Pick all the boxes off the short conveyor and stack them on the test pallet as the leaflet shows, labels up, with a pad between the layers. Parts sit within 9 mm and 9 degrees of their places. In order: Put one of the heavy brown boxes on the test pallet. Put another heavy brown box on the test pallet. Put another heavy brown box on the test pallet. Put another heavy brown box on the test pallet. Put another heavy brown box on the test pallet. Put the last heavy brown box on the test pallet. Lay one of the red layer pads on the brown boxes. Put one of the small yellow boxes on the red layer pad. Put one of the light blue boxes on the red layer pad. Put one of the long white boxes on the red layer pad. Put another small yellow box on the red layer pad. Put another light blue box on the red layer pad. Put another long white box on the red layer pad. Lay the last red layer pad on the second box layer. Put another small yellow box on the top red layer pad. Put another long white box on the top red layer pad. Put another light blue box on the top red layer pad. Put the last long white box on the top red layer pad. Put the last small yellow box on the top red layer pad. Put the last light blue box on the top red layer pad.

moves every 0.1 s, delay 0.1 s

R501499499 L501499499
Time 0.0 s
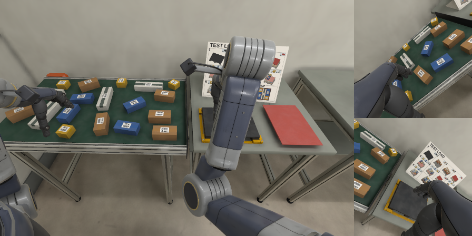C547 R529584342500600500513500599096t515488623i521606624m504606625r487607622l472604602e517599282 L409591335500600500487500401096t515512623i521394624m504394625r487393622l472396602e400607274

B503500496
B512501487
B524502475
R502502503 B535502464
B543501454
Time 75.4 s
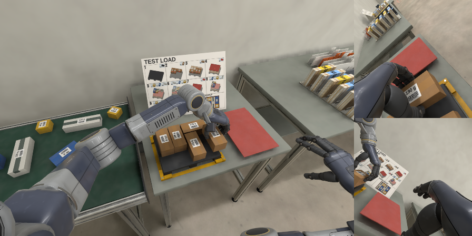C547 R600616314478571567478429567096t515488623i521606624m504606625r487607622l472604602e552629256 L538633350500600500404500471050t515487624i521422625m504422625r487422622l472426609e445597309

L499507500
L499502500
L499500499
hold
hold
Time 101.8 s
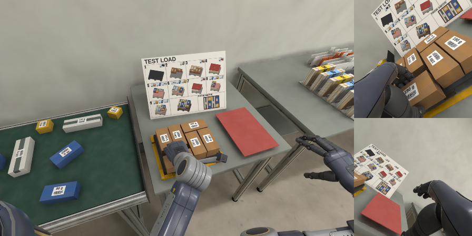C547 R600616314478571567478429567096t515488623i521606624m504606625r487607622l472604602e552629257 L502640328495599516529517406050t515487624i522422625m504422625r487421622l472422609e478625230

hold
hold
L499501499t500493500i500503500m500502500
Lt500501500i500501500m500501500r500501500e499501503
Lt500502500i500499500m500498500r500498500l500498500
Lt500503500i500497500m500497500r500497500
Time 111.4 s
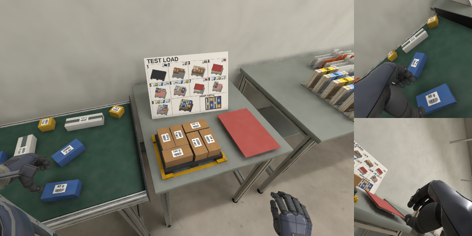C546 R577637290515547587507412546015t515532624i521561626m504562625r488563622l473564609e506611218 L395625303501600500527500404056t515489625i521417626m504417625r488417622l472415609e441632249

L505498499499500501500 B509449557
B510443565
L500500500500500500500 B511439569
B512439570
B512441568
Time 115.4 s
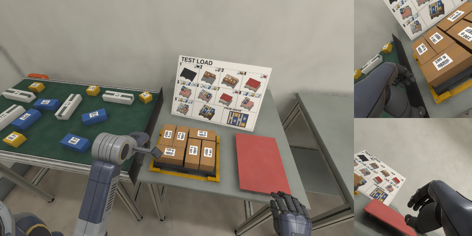C547 R576638290515547587508412546015t515532624i521561626m504562625r488563622l473564609e501611218 L469636329500600499483499401056t515489625i521417626m504417625r488417622l472415609e444633247

L504510499
L502505498
L501502498
hold
hold
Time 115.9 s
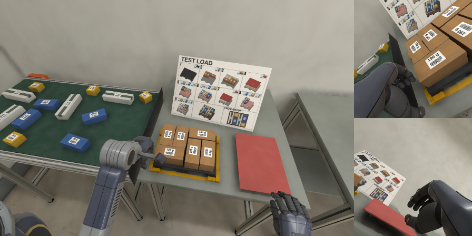C547 R576638290515547587508412546015t515532624i521561626m504562625r488563622l473564609e501611218 L471641329500600500483500401056t515489625i521417626m504417625r488417622l472415609e446633243

hold
L503499499
L507499499
L508499498
L508499498
L507499499
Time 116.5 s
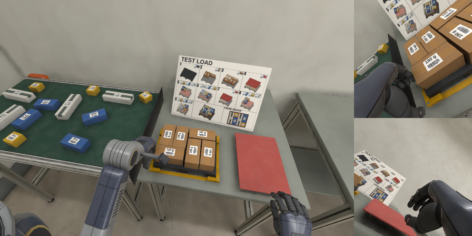C547 R576638290515547587508412546015t515532624i521561626m504562625r488563622l473564609e501611218 L474641329500600500483500401056t515489625i521417626m504417625r488417622l472415609e446633243

L505499499
L503499498
L503499498
hold
Li501499500
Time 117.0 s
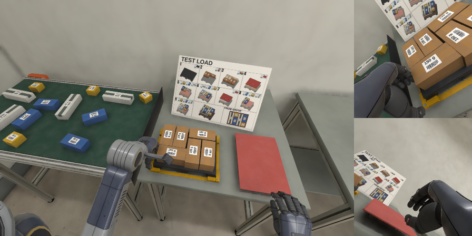C547 R576638290515547587508412546015t515532624i521561626m504562625r488563622l473564609e501611218 L476641329500600500483500401056t515489625i520418626m504417625r488417622l472415609e446633244

L500500499
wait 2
R500501499 L497499500
R500502499 L493497501
R500503500 L490489501
R500504500 L488480501
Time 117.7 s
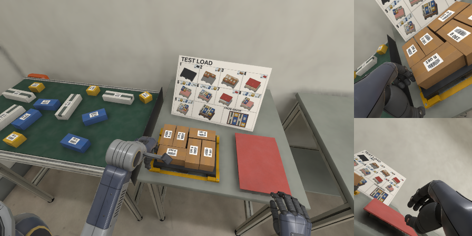C546 R576639290515547587508412546015t515532624i521561626m504562625r488563622l473564609e502611218 L474640329500600500483500401057t515489625i521417626m504417625r488417622l472415609e445633245

R501506500 L485473501500499500500
R501507500 L481470499500498500500e485497527
R502509500 L471476497500495500500i500501500
R502510500 L459486495500493500500
R501509500 L455494493500492500500
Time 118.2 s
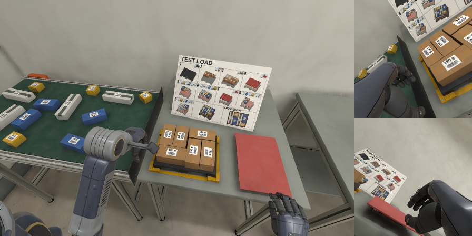C547 R577642290515547587507412546015t515532624i521561626m504562625r488563622l473564609e503613218 L464627329500600500487500401057t515489625i521417626m504417625r488417622l472415609e440632254

R501509500 L454497492499492500500
R501510501500501500500 L454497491499492500500
R501510502 L454496491500492500500
R501509503 L455497491500492500500
R501507504 L456498492500492500500
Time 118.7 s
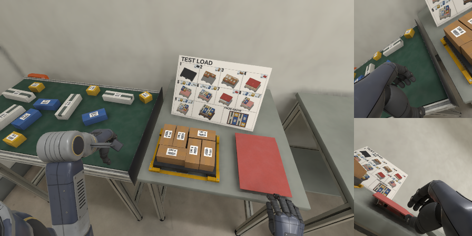C547 R577647291515547587508412546015t515532624i521561626m504562625r488563622l473564609e505614219 L439625325501600500502500400056t515489625i521418626m504417625r488417622l472415609e441633250

R502506504 L459498494500492501500
R502504504 L464498495500493501500
R501503504 L472498495500495500500
R501502504 L479498495500496500500
R501502502 L486498496
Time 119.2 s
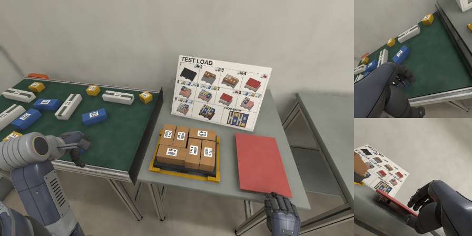C547 R578651294515547587508412546015t515532624i521561626m504562625r488563622l473564609e507616220 L417624322501600500516500401056t515489625i521418626m504417625r488417622l472415609e438632252

R501501500 L492498497
R501500500 L497498498500499500500
hold
hold
hold
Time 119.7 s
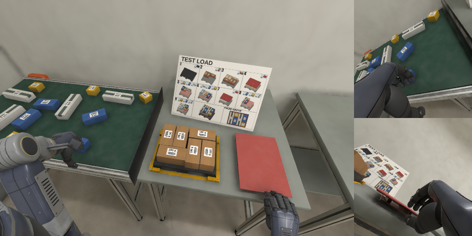C547 R578651295515547587508412546015t515532624i521561626m504562625r488563622l473564609e507616220 L414624322501600500518500402056t515489625i521418626m504417625r488417622l472415609e437632253

R501500500
R501499502 L500500499
R502499505
R502499508
R502500510 L501499499
R502500511
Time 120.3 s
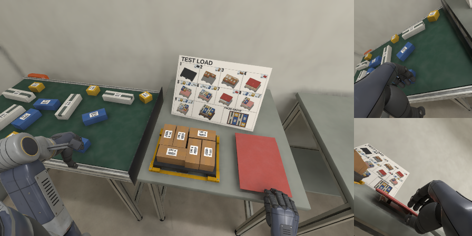C547 R579651297515547587508412546015t515532624i521561626m504562625r488563622l473564609e508617220 L414624322501600500518500402056t515489625i521418626m504417625r488417622l472415609e437632253

R502500511
R503500510
R503500508500499501500
R502500506
R501499504500500500500
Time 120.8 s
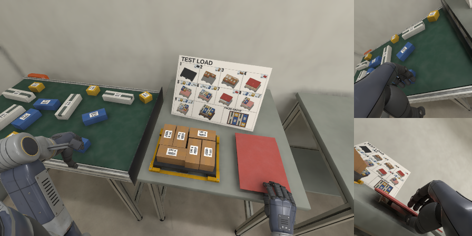C547 R580651303515547587508412546015t515532624i521561626m504562625r488563622l473564609e510619221 L414624322501600500518500402056t515489625i521418626m504417625r488417622l472415609e437632253

R501499502
hold
hold
hold
Rt500505500i500495500m500496500r500494500l500495500
hold
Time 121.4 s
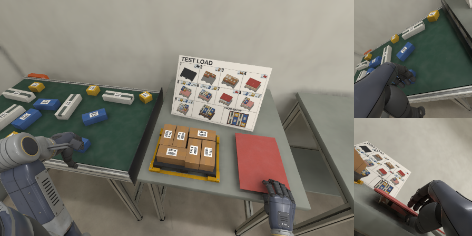C547 R580651305515547587508412546015t515532624i521561626m504562625r488563622l472564609e511619221 L414624322501600500518500402056t515489625i521418626m504417625r488417622l472415609e437632253

Ri500494500m500495500r500494500l500495500
Rt500504500i500494500m500495500r500494500l500495500
Rt500499500i500499499m500495500r500494500l500495500
Rt500501500i500498499m500499500r500495500l500494500
Rt501513496i499492497m500498499r500497499
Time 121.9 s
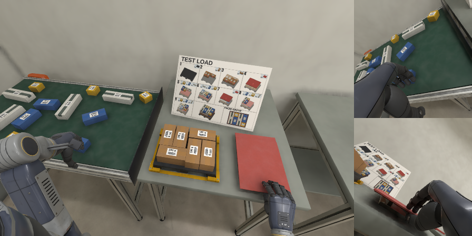C547 R580651305515547587508412546007t515534625i521556626m504556626r487554623l472555609e511619221 L414624322501600500518500402056t515489625i521418626m504417625r488417622l472415609e437632253

Rt503525490i499486495m500496497r501496498
Rt504532485i499482493m500493496r501494497
Rt504529486i499482492
Rt503526488m501492496
hold
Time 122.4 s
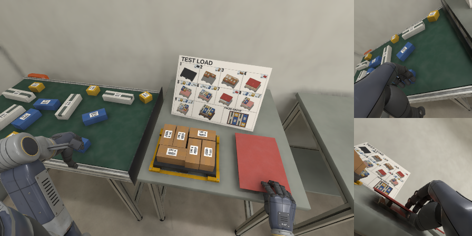C546 R580650305515545588508411545001t518539623i527554626m504555625r487553622l472552609e511619221 L414624322501600500518500402056t515489625i521418626m504417625r488417622l472415609e437632253

Rt500527487
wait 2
R500501500498499501500
R500500500499499501500t499527488i492482492r501493497
R499497499501499500500
R499495499503499499500
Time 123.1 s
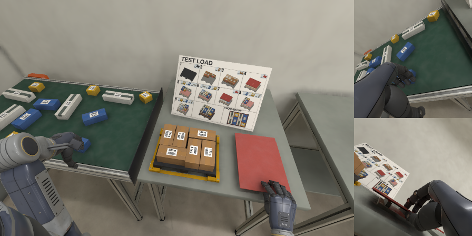C546 R580650305515544589508410543000t518539623i526553626m504555624r487553622l472552609e511620222 L414624322501600500518500402056t515489625i521418626m504417625r488417622l472415609e437632253

R500493499505499499500
R501491499506500500500
R500489499507500500500
R500488499508500499500
R501484499507499499500i495483491m500496498r502493496
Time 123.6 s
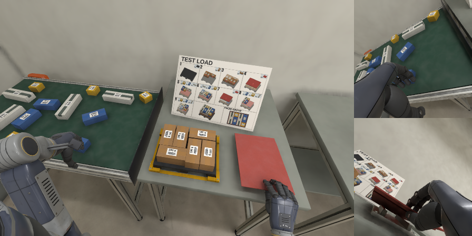C547 R580645305516532593506405532000t517540623i525552625m505553624r487552622l472552609e512620222 L414624322501600500518500402056t515489625i521418626m504417625r488417622l472415609e437632253

R501480499506499499500
R500477499504499499500
R499476499502498500500t502524489i500482492r500497498
R498475500501498500500
R498476500501498500500
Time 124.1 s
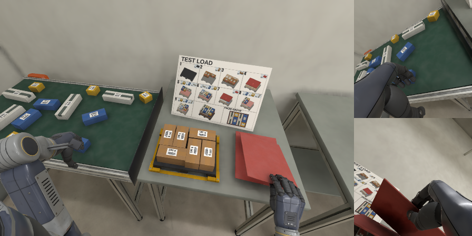C547 R580634305514525596504403525000t515542623i517555625m504553624r489549620l472552609e511620222 L414624322501600500518500402056t515489625i521418626m504417625r488417622l472415609e437632253

R499479500
R500484500501499500500
R499489500t502521490i503480491r500499500
R499494499501499500500
hold
